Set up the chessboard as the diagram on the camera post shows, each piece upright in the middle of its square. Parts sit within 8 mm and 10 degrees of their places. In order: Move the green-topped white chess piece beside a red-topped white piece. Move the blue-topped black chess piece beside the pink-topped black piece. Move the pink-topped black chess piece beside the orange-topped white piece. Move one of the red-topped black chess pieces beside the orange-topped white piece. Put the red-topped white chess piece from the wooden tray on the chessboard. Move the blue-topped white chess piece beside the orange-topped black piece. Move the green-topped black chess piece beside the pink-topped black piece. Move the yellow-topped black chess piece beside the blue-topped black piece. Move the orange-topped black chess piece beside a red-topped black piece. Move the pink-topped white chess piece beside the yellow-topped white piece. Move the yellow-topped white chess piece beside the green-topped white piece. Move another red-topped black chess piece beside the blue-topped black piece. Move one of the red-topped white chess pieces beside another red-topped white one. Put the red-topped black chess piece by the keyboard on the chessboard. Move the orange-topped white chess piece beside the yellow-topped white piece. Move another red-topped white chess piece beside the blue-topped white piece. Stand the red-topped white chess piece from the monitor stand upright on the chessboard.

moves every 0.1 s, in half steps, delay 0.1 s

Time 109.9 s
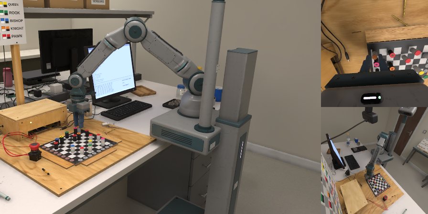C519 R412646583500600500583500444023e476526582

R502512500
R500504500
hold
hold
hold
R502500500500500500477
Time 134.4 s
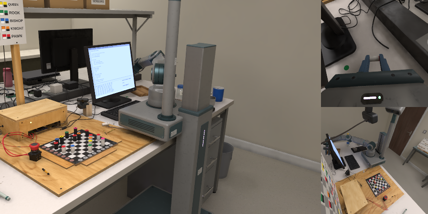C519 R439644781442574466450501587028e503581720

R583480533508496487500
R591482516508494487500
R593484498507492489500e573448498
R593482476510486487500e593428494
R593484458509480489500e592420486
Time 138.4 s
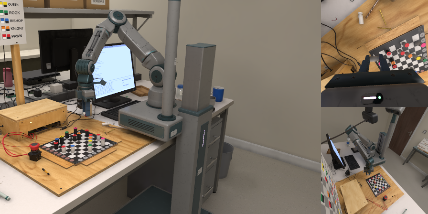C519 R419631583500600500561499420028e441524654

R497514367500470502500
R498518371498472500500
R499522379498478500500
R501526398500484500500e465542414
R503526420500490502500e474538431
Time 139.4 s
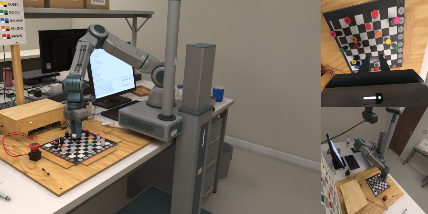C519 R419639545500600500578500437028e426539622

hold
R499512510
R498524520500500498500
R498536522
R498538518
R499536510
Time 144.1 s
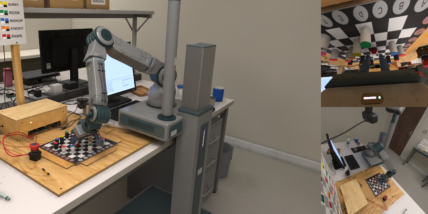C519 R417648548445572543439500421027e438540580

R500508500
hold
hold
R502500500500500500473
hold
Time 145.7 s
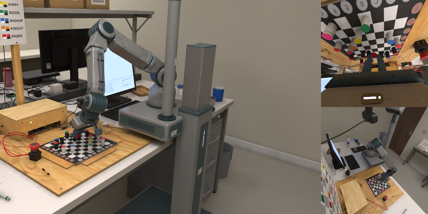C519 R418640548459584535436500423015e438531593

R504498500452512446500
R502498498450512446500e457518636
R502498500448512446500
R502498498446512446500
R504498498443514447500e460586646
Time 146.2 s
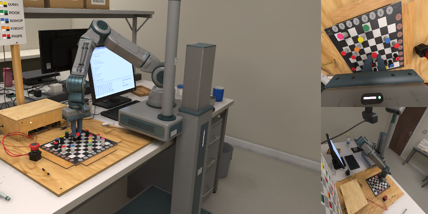C519 R419639548505600496428501430015e427536626

R502498500443514449500
R502498500443514451500
R502498500445512456500e486640621
R502498500452510462500
R502500500461508471500
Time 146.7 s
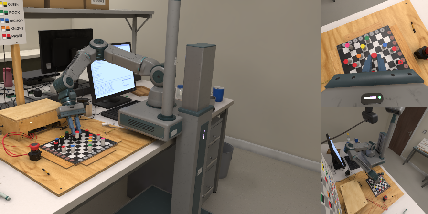C519 R420638547538578450421500439015e422566657

R502500498478506483500
hold
hold
hold
hold
R504504498500498500500
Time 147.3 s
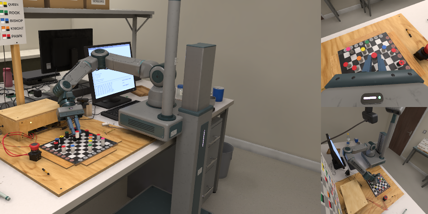C519 R420638547542570442419500441015e423574662

R506512497
R504528498
R500540500e496526496
R500544500e496530496
R500538500e498524498
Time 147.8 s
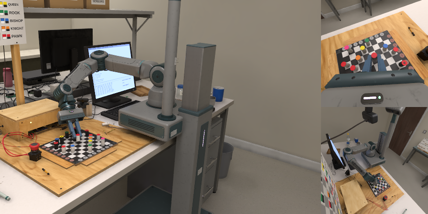C519 R421645547543569442420500440015e422579660

R500526500e498516498
R500516500
R500506500
hold
hold
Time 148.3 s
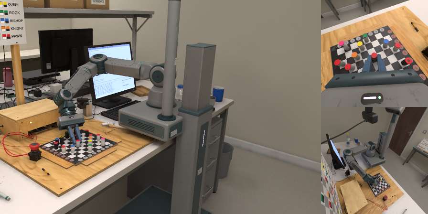C519 R421649547543569442420500440015e422581660

R500500500500500500500
hold
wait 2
R500500500500500500519
hold
hold
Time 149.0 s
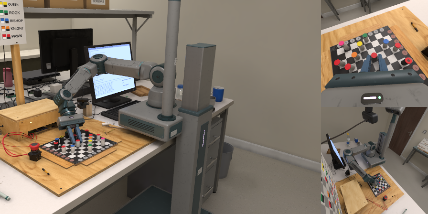C519 R420649547543569442420500440034e422581660

hold
R500496500
R502488500
R502476502502500500500
R502460502
R502448500504500502500
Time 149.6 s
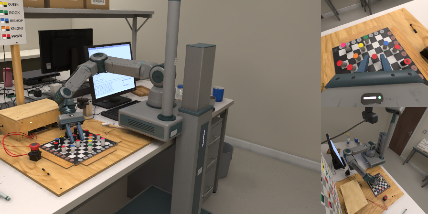C519 R421644547543570442420500440034e422577661

R504444498507500507500e503444492
R511438493517500514500e505414476
R524430487530500521500e512366447
R539420476541500529500e524332414
R552422470548500536500
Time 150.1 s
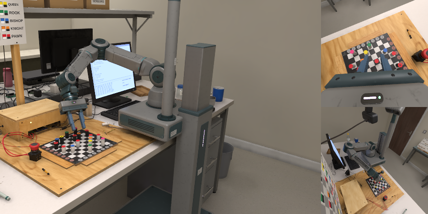C519 R426626544529587461420500441034e425550651

R558430468550500536500
R558442468548500536500
R551452472543500531500e564404380
R543464477535500526500e551440403
R530476485526500517500
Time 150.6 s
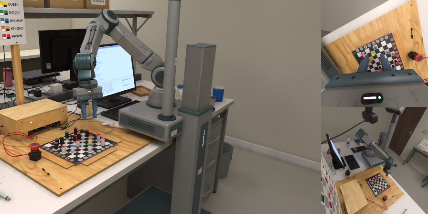C519 R438614537504600494420500441034e440519621

R515488492513500510500
hold
R500500502
hold
hold
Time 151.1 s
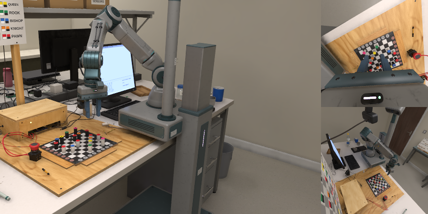C519 R439612536500600500419500441034e443517616

hold
hold
hold
hold
hold
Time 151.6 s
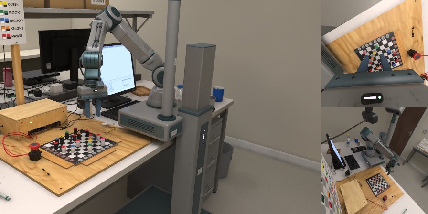C519 R439612536500600500420500441034e443517616

hold
hold
hold
hold
hold
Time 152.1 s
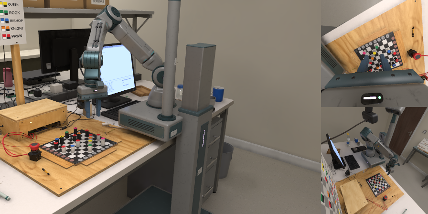C519 R439612536500600500420500441034e443517616

done
